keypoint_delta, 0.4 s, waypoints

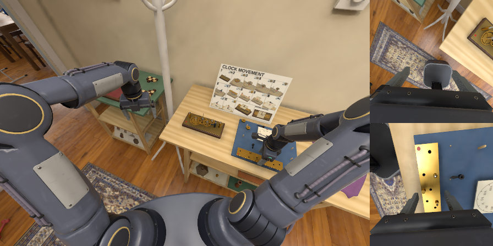R 402 692 318, 0 100 0, 40 0 92, 66. L -201 486 427, 0 100 0, 99 0 11, 110. Base. Camera 736, 0 78 62, 100 0 0

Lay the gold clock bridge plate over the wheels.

R500516501499500500499499500 L500500500500500500500500500 B500500500
